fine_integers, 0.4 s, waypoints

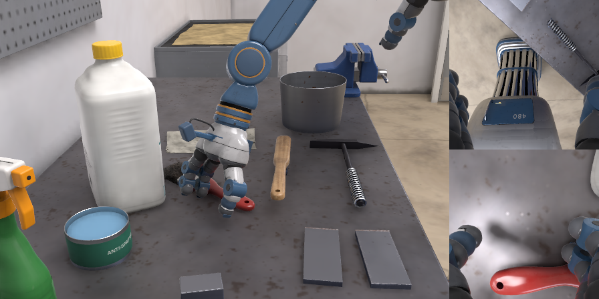R 666 -298 35, 44 6 -90, -10 -99 -12, 80, tips 0 -52 116, 15 50 117, -15 50 117. L 442 -70 279, 0 0 -100, 0 -100 0, 115, tips 0 72 116, 15 -71 117, -15 -71 117. Camera 1050 250 408, -55 -73 -40, -79 62 -3
66607,-29808,3529,-29666,1926,-6807,7974,0,-5194,11571,1535,5040,11711,-1544,5041,11728,44224,-7031,27863,31414,-1,-13,11460,0,7197,11557,1521,-7065,11729,-1519,-7065,11729

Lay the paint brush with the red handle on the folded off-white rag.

65500,-29957,5707,-29829,1865,-5641,8043,0,-5161,11610,1534,5070,11749,-1647,5129,11724,44223,-7064,27864,31415,-1,-1,11460,0,7197,11557,1521,-7065,11729,-1519,-7065,11729
